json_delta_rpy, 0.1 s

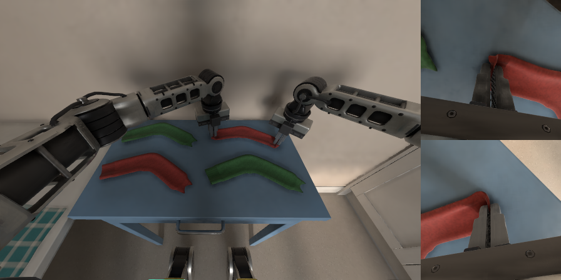R 477 -251 154, 4 4 -100, -60 -80 -6, 2. L 519 -8 153, 2 -5 -100, 29 -96 5, 4. Base. Head 0 48. Camera 119 1 555, 67 0 -74, 1 -100 0

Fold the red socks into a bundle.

{"right": {"position": {"x": -1.0, "y": 0.6, "z": 11.5}, "grip": 0.00}, "left": {"position": {"x": -0.2, "y": -0.1, "z": 12.6}, "grip": 0.05}}
